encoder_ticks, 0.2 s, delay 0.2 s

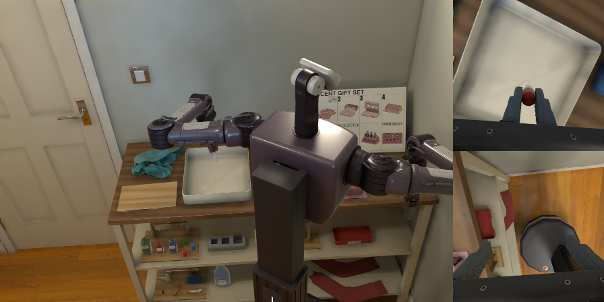R joints 80 67 -96 124 -79 -12 20, 359 -256 145, 0 0 -100, -81 -58 0, 110. L joints 92 125 -102 117 -69 -9 -45, 246 550 173, 18 9 -98, 81 -58 10, 17. Torso joints 808. Base. Camera -945 -507 1440, 60 50 -63, 58 -81 -9
2955,2811,960,3456,1147,1913,2277,110,3093,3473,882,3385,1259,1940,1541,17,808,0,0,2048

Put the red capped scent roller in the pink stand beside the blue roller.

2952,2810,958,3453,1152,1909,2274,110,3139,3401,837,3504,1263,1913,1679,10,810,0,0,2048
